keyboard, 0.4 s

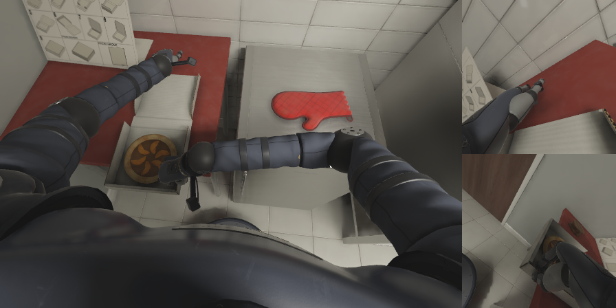R -166 631 184, 1 100 6, -100 0 3, 0, tips 15 40 124, 20 52 126, 5 52 125, -12 51 122, -28 50 109. L -242 644 667, -6 97 25, 21 26 -94, 0, tips 64 -96 80, 23 -80 105, 5 -84 111, -13 -79 106, -31 -69 91. Base. Head 11 66. Camera 1524, 0 91 41, 100 0 0

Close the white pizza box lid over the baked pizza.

R> f9 s5 i9 l1
